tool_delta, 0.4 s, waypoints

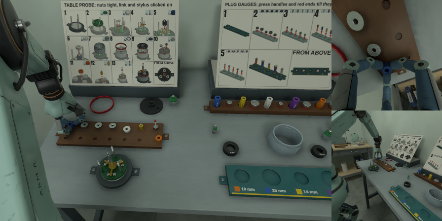R -346 573 482, 0 100 0, -87 0 -50, 19, tips 0 -17 133, 15 8 133, -16 9 133. Base. Camera 1467, -2 72 69, 100 2 0

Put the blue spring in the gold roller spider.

R500500500500500500484t500503497i494497495m507496495 B500500500
